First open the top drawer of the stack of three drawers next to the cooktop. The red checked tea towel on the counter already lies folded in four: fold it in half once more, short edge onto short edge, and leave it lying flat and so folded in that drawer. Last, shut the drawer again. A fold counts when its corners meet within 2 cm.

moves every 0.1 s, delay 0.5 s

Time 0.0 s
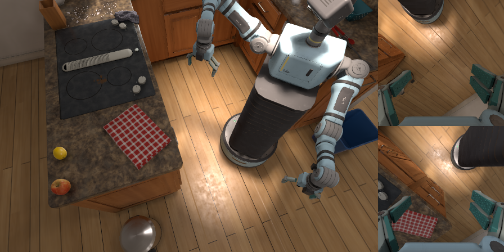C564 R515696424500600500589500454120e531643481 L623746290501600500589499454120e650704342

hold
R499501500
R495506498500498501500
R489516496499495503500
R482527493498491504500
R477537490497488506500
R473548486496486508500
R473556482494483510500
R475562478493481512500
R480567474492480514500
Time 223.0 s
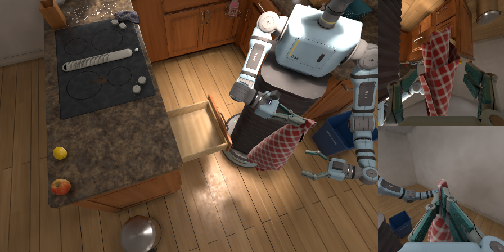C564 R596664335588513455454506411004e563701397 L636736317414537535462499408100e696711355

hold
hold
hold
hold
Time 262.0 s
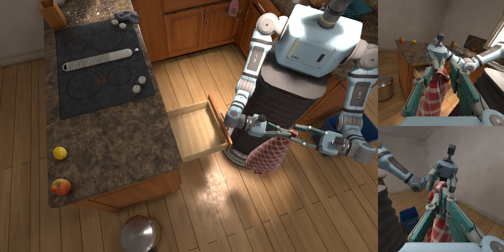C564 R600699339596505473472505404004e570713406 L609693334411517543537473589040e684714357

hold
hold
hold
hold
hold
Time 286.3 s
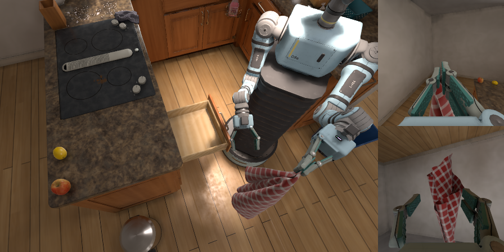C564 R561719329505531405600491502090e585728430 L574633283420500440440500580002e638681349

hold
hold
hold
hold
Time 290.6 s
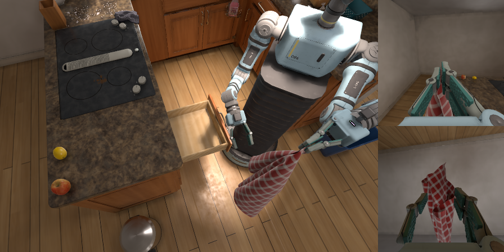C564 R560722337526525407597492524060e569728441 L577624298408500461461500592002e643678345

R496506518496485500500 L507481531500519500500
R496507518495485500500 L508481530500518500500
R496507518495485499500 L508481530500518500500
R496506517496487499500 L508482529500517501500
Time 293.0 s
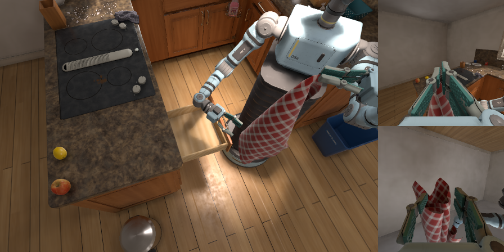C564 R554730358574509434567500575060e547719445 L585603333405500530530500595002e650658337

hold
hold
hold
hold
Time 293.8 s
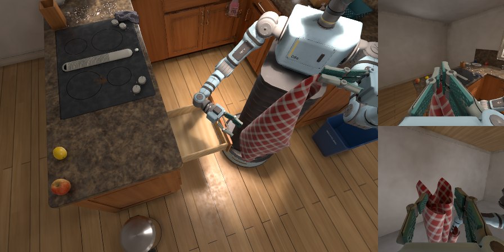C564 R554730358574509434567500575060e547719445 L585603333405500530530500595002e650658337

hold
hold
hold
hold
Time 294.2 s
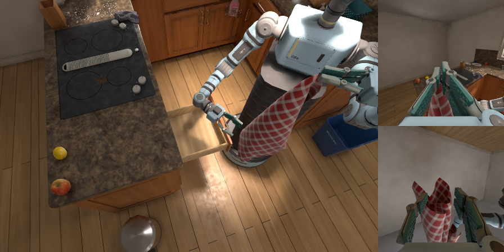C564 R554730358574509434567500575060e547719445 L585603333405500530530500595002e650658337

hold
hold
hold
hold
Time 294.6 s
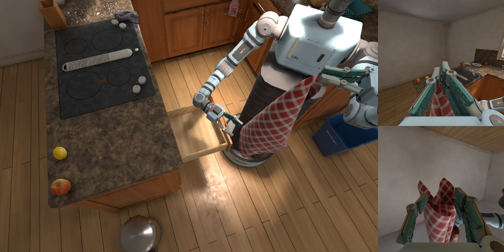C564 R554730358574509434567500575060e547719445 L585603333405500530530500595002e650658337

hold
hold
hold
hold
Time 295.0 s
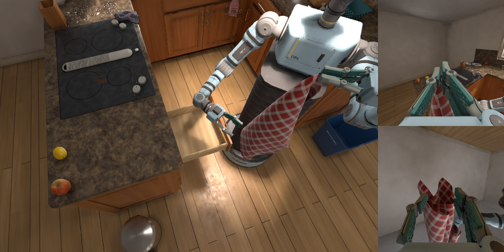C564 R554730358574509434567500575060e547719445 L585603333405500530530500595002e650658337

hold
hold
hold
hold
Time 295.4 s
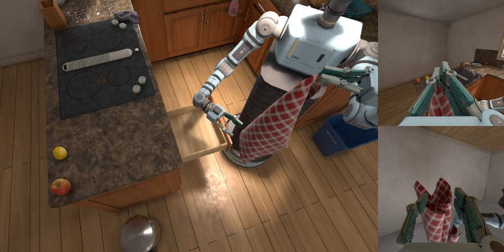C564 R554730358574509434567500575060e547719445 L585603333405500530530500595002e650658337

hold
hold
hold
hold
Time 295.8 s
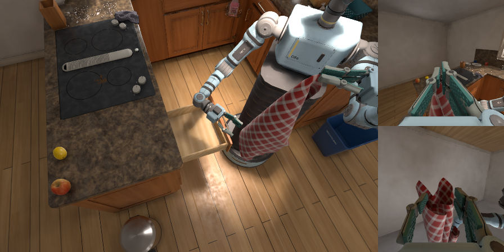C564 R554730358574509434567500575060e547719445 L585603333405500530530500595002e650658337

hold
hold
hold
hold
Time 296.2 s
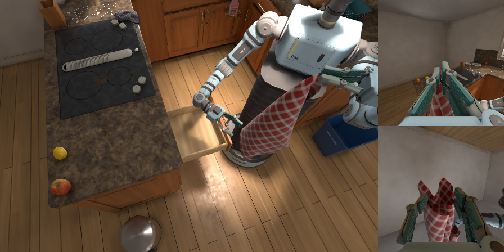C564 R554730358574509434567500575060e547719445 L585603333405500530530500595002e650658337

hold
hold
hold
hold
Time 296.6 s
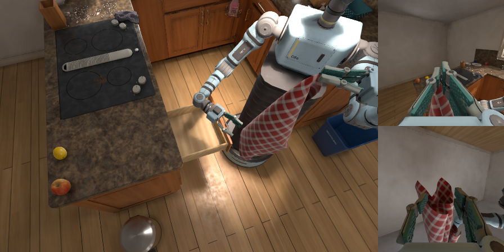C564 R554730358574509434567500575060e547719445 L585603333405500530530500595002e650658337

hold
hold
hold
hold
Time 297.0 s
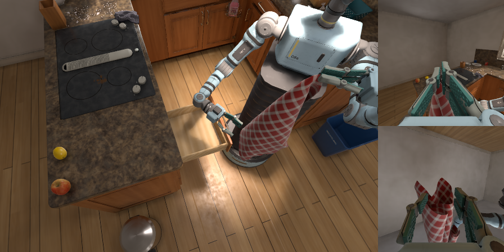C564 R554730358574509434567500575060e547719445 L585603333405500530530500595002e650658337

hold
hold
hold
hold
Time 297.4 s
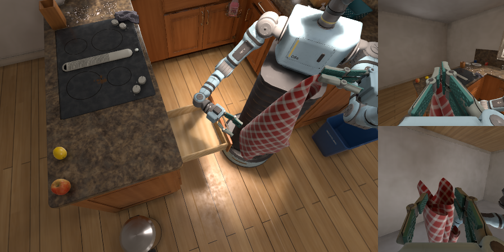C564 R554730358574509434567500575060e547719445 L585603333405500530530500595002e650658337

hold
hold
hold
hold
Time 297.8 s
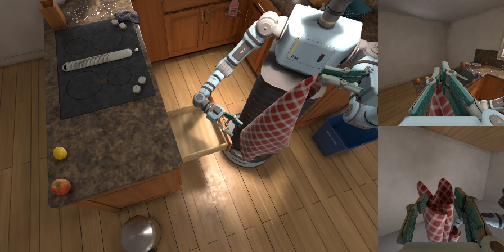C564 R554730358574509434567500575060e547719445 L585603333405500530530500595002e650658337

hold
hold
hold
hold
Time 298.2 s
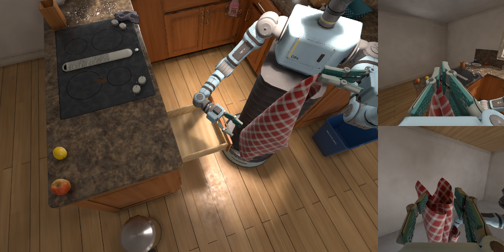C564 R554730358574509434567500575060e547719445 L585603333405500530530500595002e650658337

hold
hold
R500501496496505500490
R500503492492509499500
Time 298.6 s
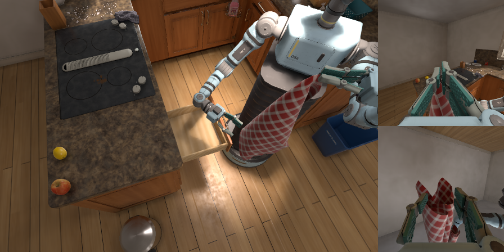C564 R554730358574509434567500575060e547719445 L585603333405500530530500595002e650658337

R501503489489512498500
R501503488487514497500
R501503487486515497500
R502502487486514497500
R502503487487514497500
R501503488487515498500
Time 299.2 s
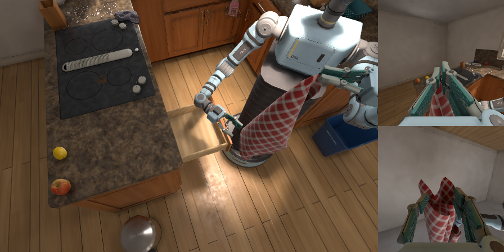C564 R554730356570505429571503570051e549721446 L585603333405500530530500595002e650658337

R501502488487515498500
R501501488487514497500
R502500489490511498500
R503499489494508499500
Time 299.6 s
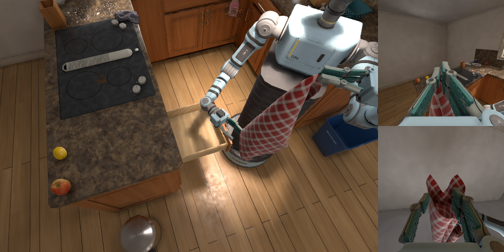C564 R555731351555487418583512554050e557725446 L585603333405500530530500595002e650658337

R504497487497504499500
R505495485
R505493484
R505492485
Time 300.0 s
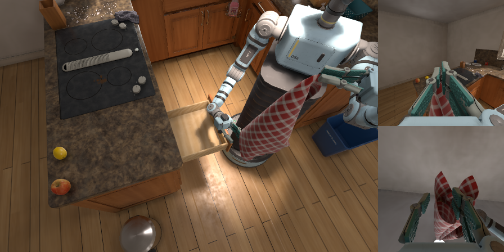C564 R555732345535466413594518530050e567728441 L585603333405500530530500595002e650658337

R506491485
R506491485
R506490485
R506491487
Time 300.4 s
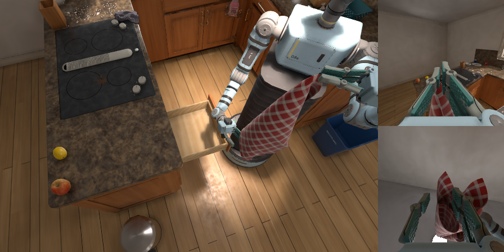C564 R557731340530462413595518525050e569727437 L585603333405500530530500595002e650658337

R503494492
R501498497
hold
hold
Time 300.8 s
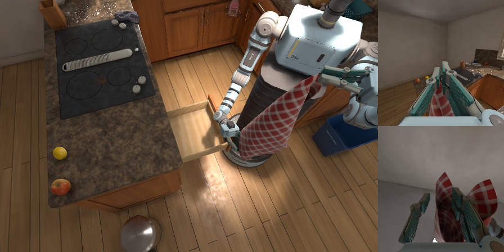C564 R559727333530462412595518525050e570727432 L585603333405500530530500595002e650658337

hold
hold
hold
hold
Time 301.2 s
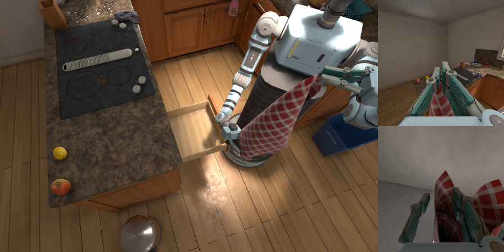C564 R560725329530462412595518525050e571726430 L585603333405500530530500595002e650658337

hold
R500500500500500500460
R500500500500500500460
R500499501500500500460
R500499501500500500461
R500500500
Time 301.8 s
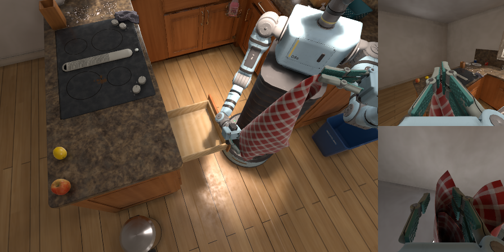C564 R560725329530462412595518525050e571726430 L585603333405500530530500595002e650658337

hold
hold
hold
hold
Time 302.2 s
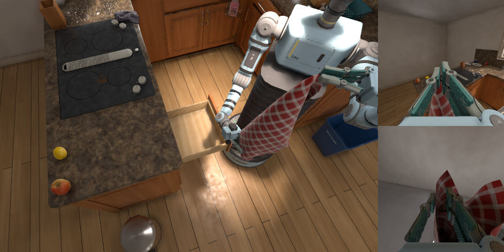C564 R560725329530462412595518525011e571726430 L585603333405500530530500595002e650658337

hold
hold
hold
hold
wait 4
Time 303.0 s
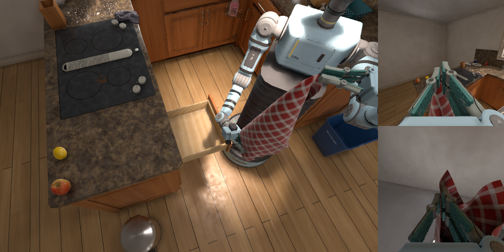C564 R560725329530462412595518525002e571726430 L585603333405500530530500595002e650658337

R500493503503497496500 L510507493500499500500
R499485506506495491500 L521515485500498500500
R499480508507493488500 L529520480500497501500
R499478508507492487500 L531521478500496500500
R499478508507491486500 L531521478500496500500
R498478508508491486500 L530521478500497500500
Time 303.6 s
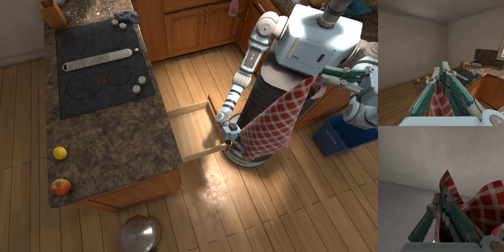C564 R560725329530463412595517525002e571726430 L585603333405500530530500595002e650658337

R498479508508491486500 L527520479500497499500
R497478508508491486500 L527521479500496499500
R498477508507491486500 L528523480500495500500
R499477508507492486500 L527525481500496500500
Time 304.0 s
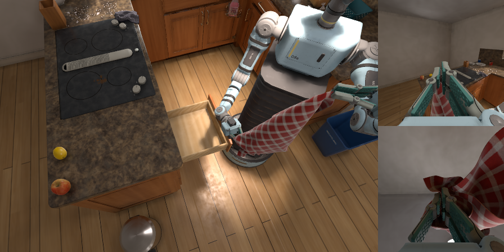C564 R560716332533468411593497536002e570727435 L597611325403500524524500597002e660666334

R500476507508492486500 L524529482499496500500
R501476506508491486500 L518532485498496500500
R501474507508491486500 L511537489497496499500
R501472507508492487500 L505540493496497499500
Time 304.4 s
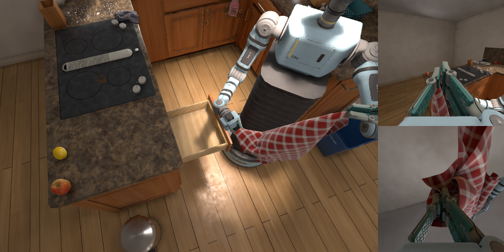C564 R558707336538472412585473545002e566727439 L609620316402500518518500598002e674673332

R501466507509492487500 L501542496496497500500
R502461506509491487500 L499541497496497500500
R505458506510491487500 L498541497496497500500
R508457506510492487500 L498542497496497499500
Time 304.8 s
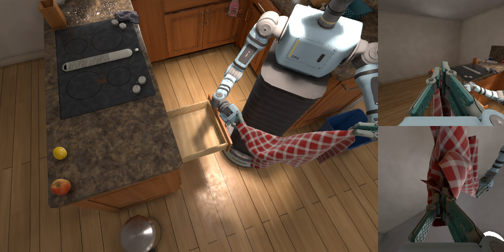C564 R559697339544475414571451550002e561726441 L618632309401499512512502599002e687681334

R508456505510492486500 L498543496496497499500
R507458504510492487500 L498542496496497499500
R506457504510491487500 L498542498496497500500
R506457503510491487500 L497542500496497500500
